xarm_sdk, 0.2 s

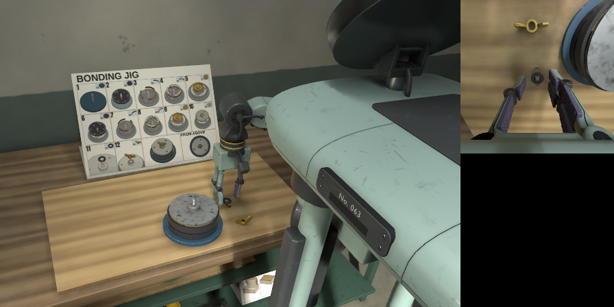R 544 64 49, 0 0 -100, 0 100 0, 42. Base. Camera -271 462 726, 77 -37 -52, -39 -92 8
arm.set_servo_cartesian([543.9, 63.5, 48.6, 180.0, -0.3, -179.9])
arm.set_gripper_position(298)
base.move(0.0, 0.0, 0.0)

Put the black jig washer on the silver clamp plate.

arm.set_servo_cartesian([543.9, 63.5, 40.5, 180.0, -0.2, -180.1])
base.move(-0.1, 0.1, 0.0)
